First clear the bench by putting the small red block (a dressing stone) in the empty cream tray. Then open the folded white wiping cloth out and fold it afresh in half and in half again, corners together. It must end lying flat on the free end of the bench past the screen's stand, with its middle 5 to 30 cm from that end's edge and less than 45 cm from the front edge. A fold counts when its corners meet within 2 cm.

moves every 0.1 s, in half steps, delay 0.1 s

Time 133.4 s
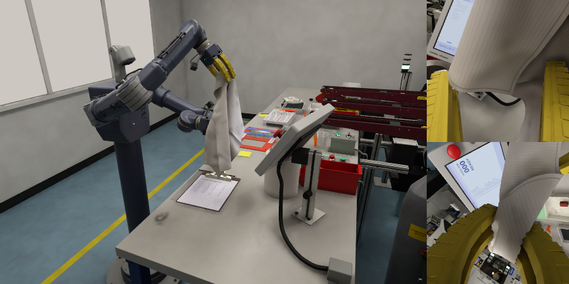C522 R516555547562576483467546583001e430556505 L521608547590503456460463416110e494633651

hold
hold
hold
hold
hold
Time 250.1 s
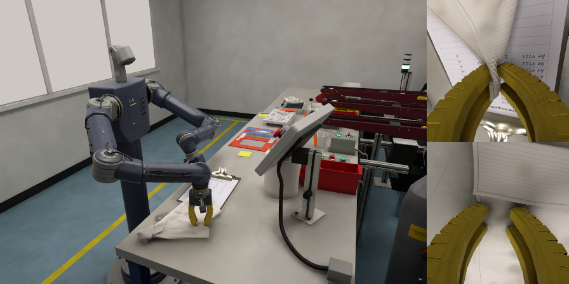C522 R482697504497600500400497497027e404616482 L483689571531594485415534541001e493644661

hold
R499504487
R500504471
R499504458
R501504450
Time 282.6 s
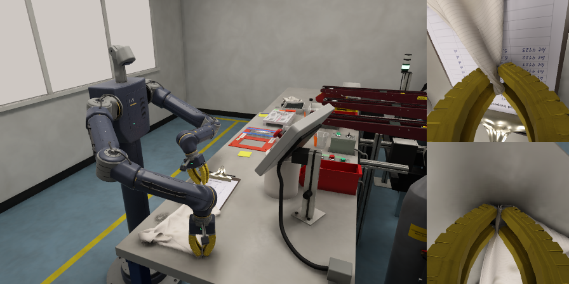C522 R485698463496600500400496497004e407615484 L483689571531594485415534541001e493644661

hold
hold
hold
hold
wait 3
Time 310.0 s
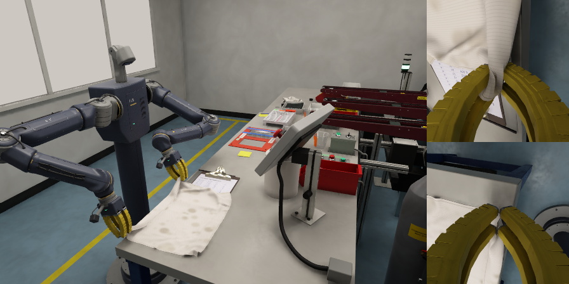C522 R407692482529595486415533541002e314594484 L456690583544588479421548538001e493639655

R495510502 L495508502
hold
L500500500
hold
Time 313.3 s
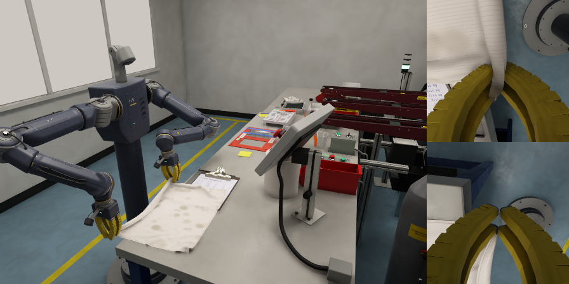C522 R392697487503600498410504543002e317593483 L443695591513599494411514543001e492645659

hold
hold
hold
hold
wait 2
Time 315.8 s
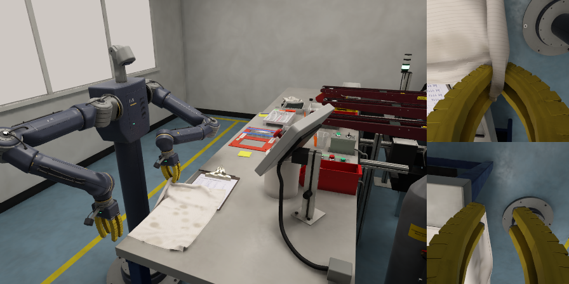C522 R392697487503600498410504543036e317593483 L443695591513599494411514543001e492645659

R511438476502498501500
R534454474502494501500
R566472471501490503500
R589484472499488502496
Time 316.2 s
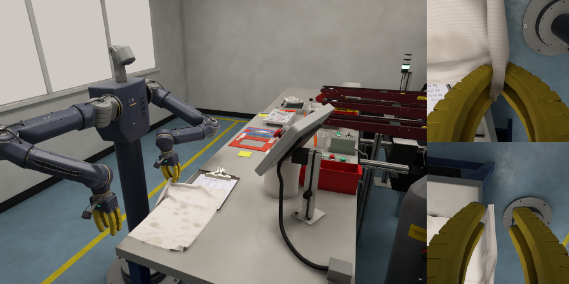C522 R395685482503600499409503541035e314592484 L443695591513599494411514543001e492645659

R603490472499486502500
R604492470500486500497
R604492470500486500500
R605492471499486502497
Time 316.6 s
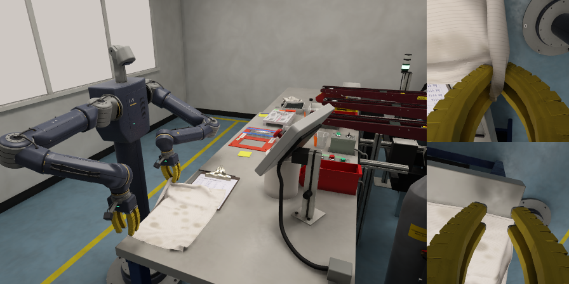C522 R416682476502600500405502532032e332597477 L443695591513599494411514543001e492645659

R605494471499484502500e602520483
R605494471498484499496e600512488
R605492471498486499500
R603492472499486502497
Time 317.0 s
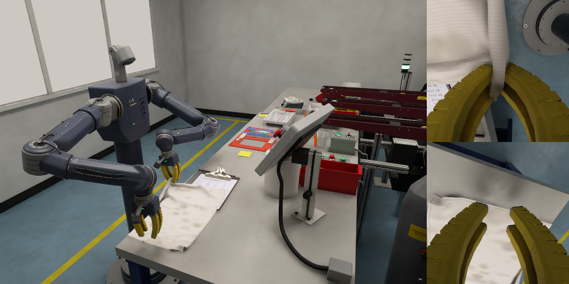C522 R439681470501600500402501521029e354602473 L443695591513599494411514543001e492645659

R604492470499486502500
R596492471498486499500
R560496483
R520500494
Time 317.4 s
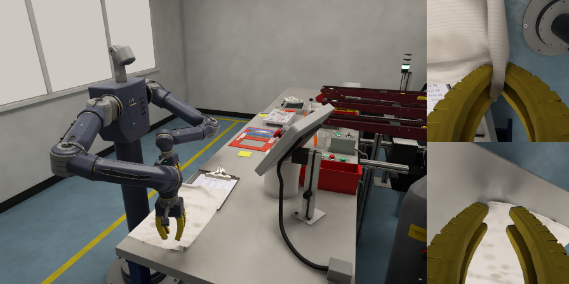C522 R460679464500600501401500511028e376604474 L443695591513599494411514543001e492645659

hold
hold
R500500500
hold
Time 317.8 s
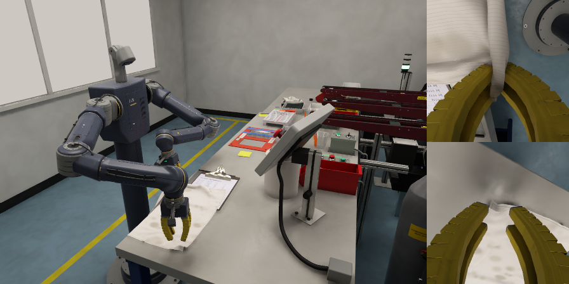C522 R463679463500600500401500510028e379604474 L443695591513599494411514543001e492645659

hold
hold
hold
hold
hold
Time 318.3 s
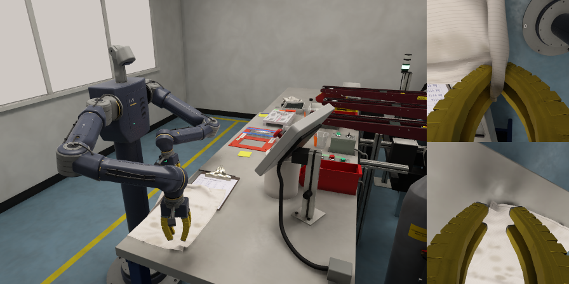C522 R463679463500600500401500510028e379604474 L443695591513599494411514543001e492645659

hold
hold
hold
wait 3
R500522500500514500500
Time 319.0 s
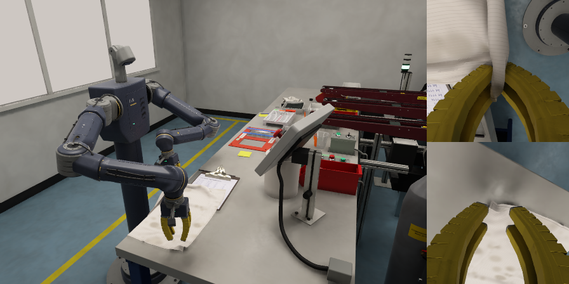C522 R463679463500600500401500510028e379604474 L443695591513599494411514543001e492645659

R501542503500528500500
R500552504500532500500
R500550504500532500500
R501548503500524500500
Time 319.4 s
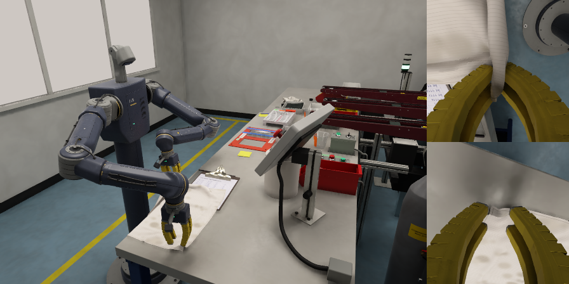C522 R463686463500600500403500526028e380608475 L443695591513599494411514543001e492645659

R502546501500512500500
R500540500
R500530500
R500518500
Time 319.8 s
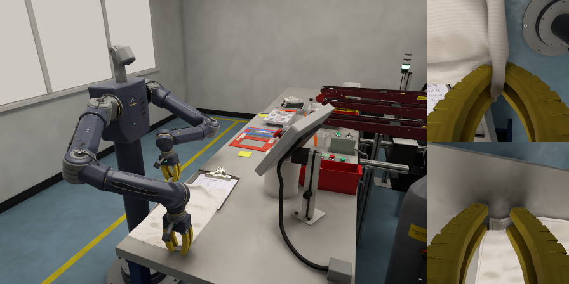C522 R463696464500600500407500537028e382613476 L443695591513599494411514543001e492645659

hold
hold
hold
R499504502500500500490
R499504502500500500472
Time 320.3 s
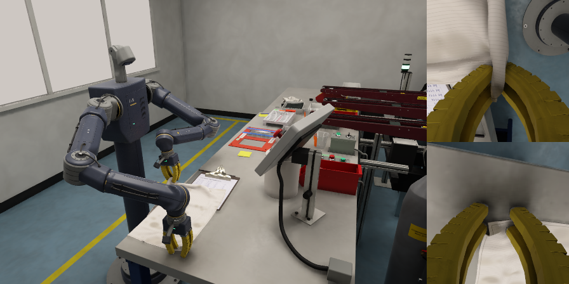C522 R463698464500600500407500537027e382613476 L443695591513599494411514543001e492645659

hold
hold
hold
hold
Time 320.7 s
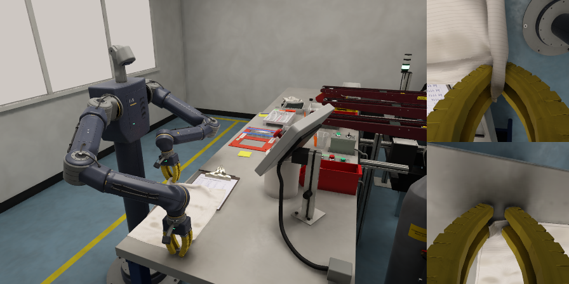C522 R463698464500600500407500537007e382614476 L443695591513599494411514543001e492645659

hold
hold
hold
R510492492
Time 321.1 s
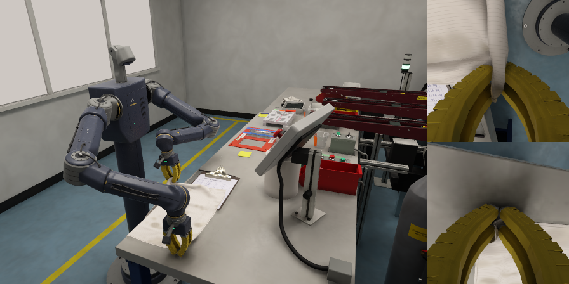C522 R463698464500600500407500537000e382614476 L443695591513599494411514543001e492645659

R523484484
R533484480
R537490477 L500500500502500501540
R539496476 L500500500502500501540
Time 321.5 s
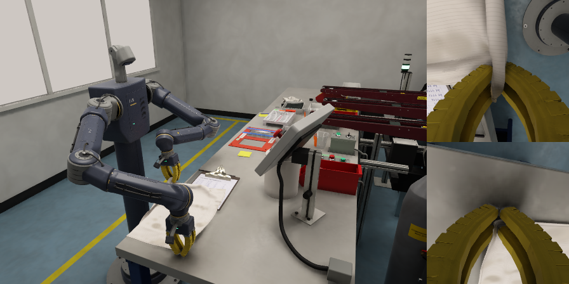C522 R467696461500600501407500537000e386613477 L443695591513599494411514543001e492645659

R537498477 L500500500500500500540
R523498484 L500500500498500499540
L500500500500500500530
hold
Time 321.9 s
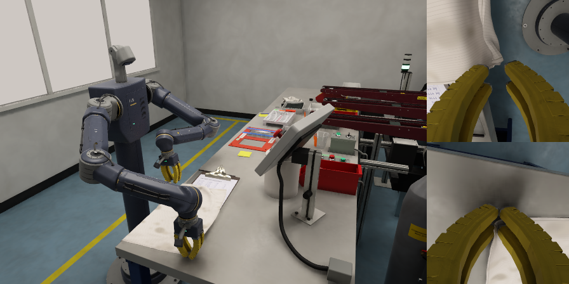C522 R474695457500600501407499537000e394614479 L443695591513599494411514543027e492644659

R500500500
hold
hold
hold
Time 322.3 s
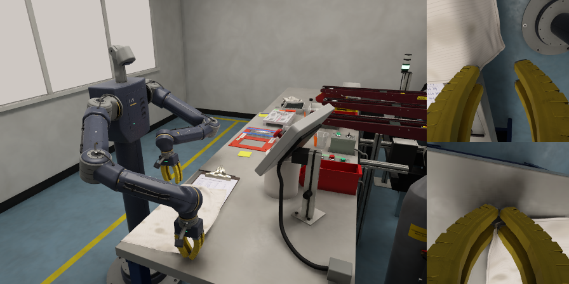C522 R475695457500600500407500537001e394614479 L443695591513599495411514543045e492644659

hold
R503500499 L506472507
R503500497 L509444513
R506500496 L516434514e527440503
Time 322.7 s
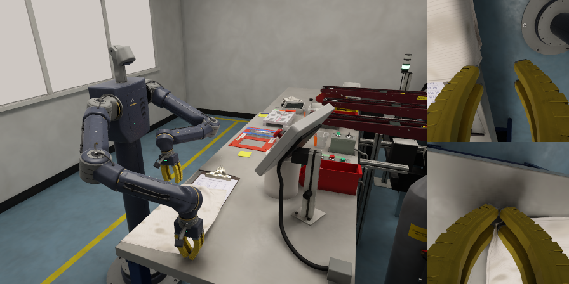C522 R475695457500600500407500537001e394614479 L443693592513599494411514543045e493642659

R506500496 L523442508500498500497
R508500497 L540456498
R508500497 L559470485499496502495
R511500496 L580484475499494502500e509500528
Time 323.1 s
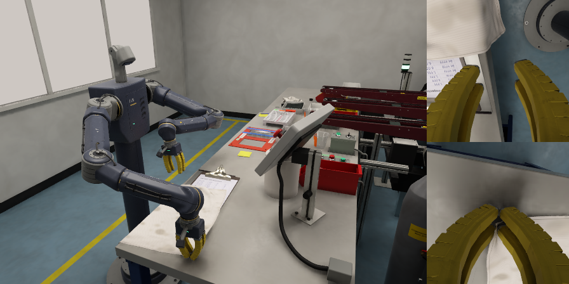C522 R476695456500600500407500537001e396614479 L449680593513599494410514542045e498631660

R511500494 L591494469500492500500e504514526
R510500493 L593498465498494499496e500514520
R510500493 L595496464498494499494e501512513
R511500494 L597498465498494499500e499512508
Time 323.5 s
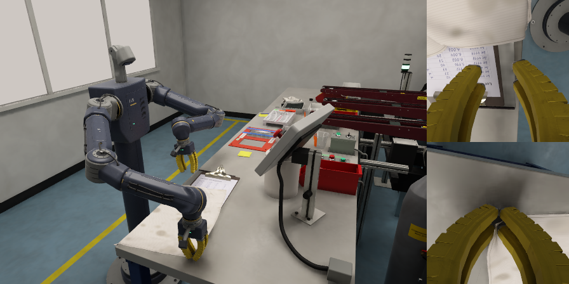C522 R478695455500600500407500537001e399614480 L467678587512599495408513538040e500631665

R511502494 L595498464498492499496e496510500
R511500494 L593498465496492498500e494510493
R511500494 L595496464497494497496e492508488
R511500494 L597498465499494497500e491504481
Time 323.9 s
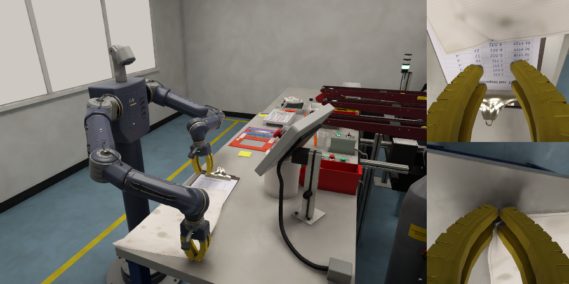C522 R480695453500600500407500537000e402615482 L487677579511599495406512533036e499633665

R511500494 L595498464499494497496e492502474
R511500494 L593498463496494498500e490500469
R510500493 L587498467496494498500e488496468
R506500496 L556498479e493498477
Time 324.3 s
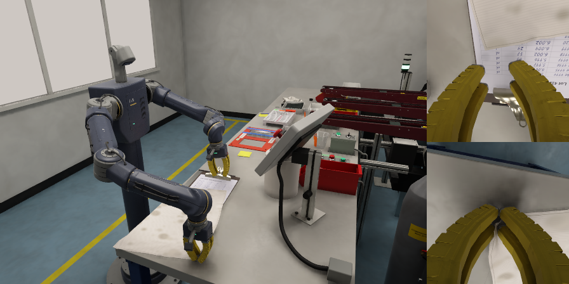C522 R483695452500600501407500537000e405615483 L508677572511599495405512529032e497633660

hold
hold
L500502500499498497500
L501502498
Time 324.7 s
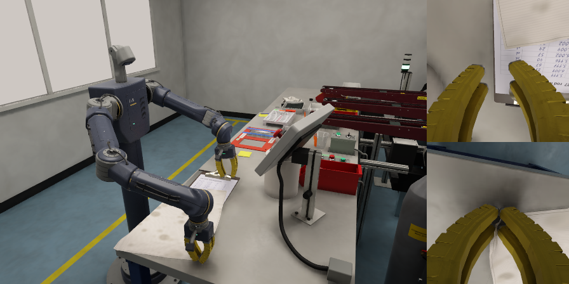C522 R484695452500600500407500537000e406615483 L515676570512599494405513527032e497632657

hold
hold
hold
hold
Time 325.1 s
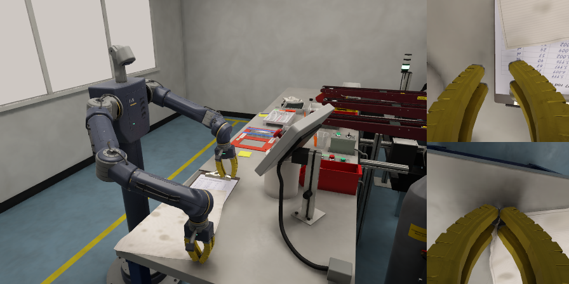C522 R484695452500600500407500537000e406615483 L515677569512599494404514526032e496633657

hold
hold
hold
hold
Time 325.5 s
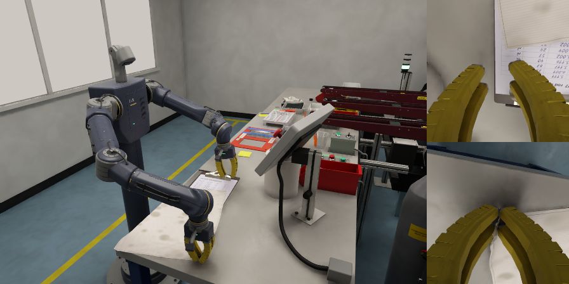C522 R484695452500600500407500537000e406615483 L515677569512599494404514526032e496633657

hold
hold
hold
hold
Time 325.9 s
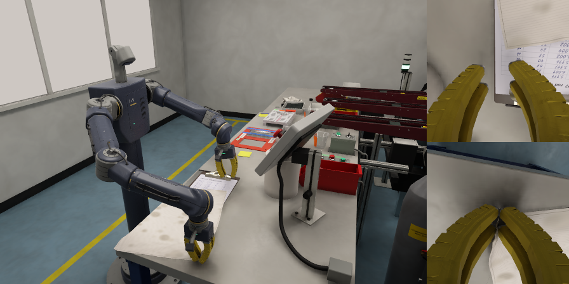C522 R484695452500600500407500537000e406615483 L515677569512599494404514526032e496633657

hold
hold
hold
hold
L493524497503496508500
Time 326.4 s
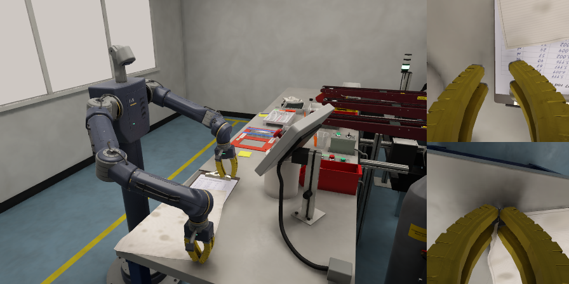C522 R484695452500600500407500537000e406615483 L515677569512599494404514526032e496633657

L487550494507490514500
L485562493508488517500
L487558494507490514500
L493550497503494508500
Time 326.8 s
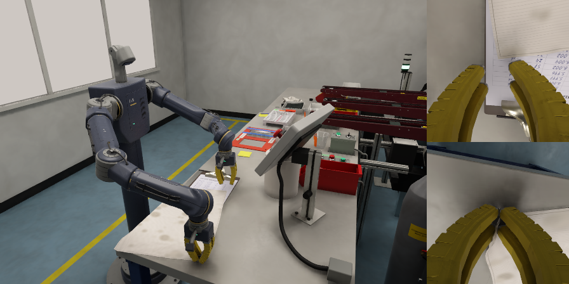C522 R484695452500600500407500537000e406615483 L513687568503600499402503520032e494635653

L496542498
L500532500
L500524500500500500500
hold
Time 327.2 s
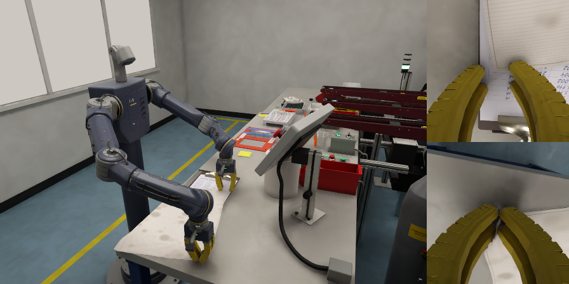C522 R484695452500600500407500537000e406615483 L512695568500600500402500519032e491640651

L500504500
hold
hold
hold
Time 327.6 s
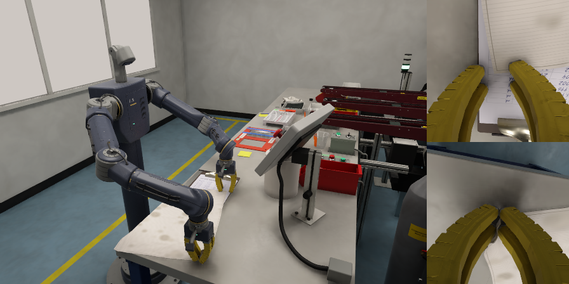C522 R484695452500600500407500537001e406615483 L512696568500600500402500519031e490641651

hold
L500504500500500500490
L500504500500500500490
L500504500500498500490
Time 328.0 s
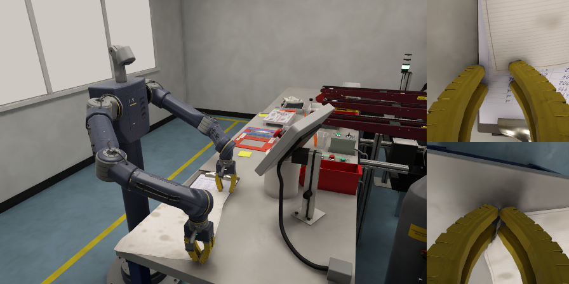C522 R484695452500600500407500537001e406615483 L512696568500600500402500519031e490641651

hold
hold
L502504501500500500490
L502504501500500500490
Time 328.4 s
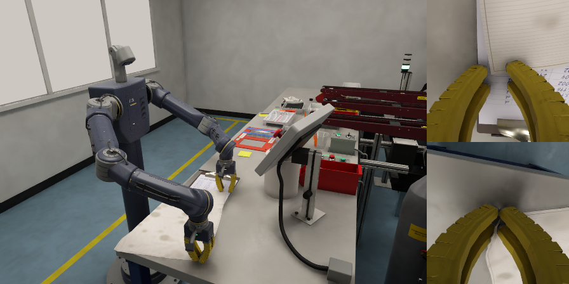C522 R484695452500600500407500537001e406615483 L512696568500600500402500518024e490641651

L502502501501500498490
hold
L500502500500500500490
L500502500500500500491
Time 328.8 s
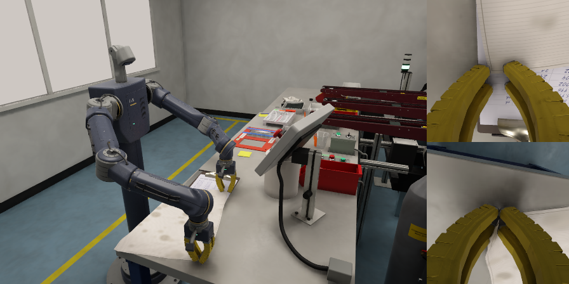C522 R484695452500600500407500537001e406615483 L512696568500600500402500518017e490641651

L500502500500500500491
L500502500500500500491
hold
L502502501500500500493
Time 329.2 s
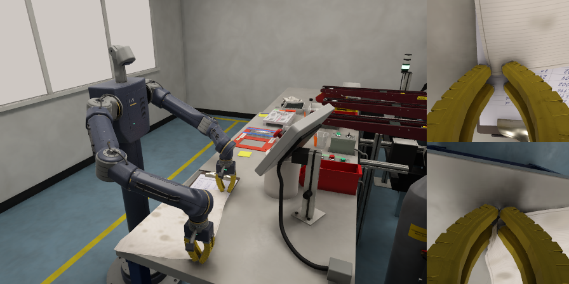C522 R484695452500600500407500537001e406615483 L512696568500600500402500518009e490641651

L500500500
L500500500500500500495
hold
hold
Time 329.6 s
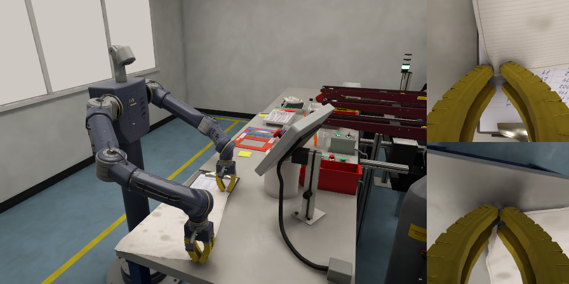C522 R484695452500600500407500537001e406615483 L512696568500600500402500518005e490641651

hold
hold
hold
hold
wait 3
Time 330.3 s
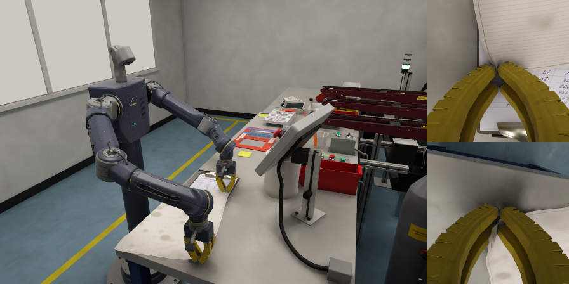C522 R484695452500600500407500537001e406615483 L512696568500600500402500518001e490641651

hold
hold
hold
hold
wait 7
